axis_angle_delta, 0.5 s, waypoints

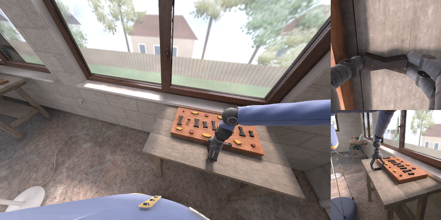R 552 -182 29, 0 0 -100, -100 3 0, 78, tips 0 -52 177, 15 49 178, -15 48 178. Base. Camera 134 18 794, 68 21 -71, 29 -96 0

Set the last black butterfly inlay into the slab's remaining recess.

position: 0.1 -0.2 0.2; gripper: 5.8; thumb: 0.0 1.8 -0.2; index: 0.0 -1.3 -0.1; middle: 0.0 -1.3 -0.1
base: 0.0 0.0 0.0
